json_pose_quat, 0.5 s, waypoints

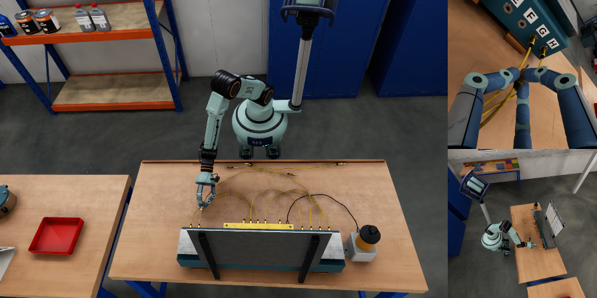R 547 -272 79, 90 -9 -43, 3 -96 28, 9, tips 0 -12 146, 9 5 144, -12 8 146. Base. Camera 1204 -18 1310, -62 -11 -78, -6 99 -10
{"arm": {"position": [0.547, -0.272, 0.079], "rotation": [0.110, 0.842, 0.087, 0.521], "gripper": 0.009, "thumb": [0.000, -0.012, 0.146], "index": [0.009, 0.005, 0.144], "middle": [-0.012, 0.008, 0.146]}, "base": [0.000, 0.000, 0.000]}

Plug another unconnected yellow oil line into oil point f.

{"arm": {"position": [0.613, -0.244, 0.068], "rotation": [0.035, 0.820, 0.159, 0.548], "gripper": 0.000, "thumb": [0.000, -0.008, 0.144], "index": [0.008, 0.004, 0.144], "middle": [-0.006, 0.002, 0.143]}}
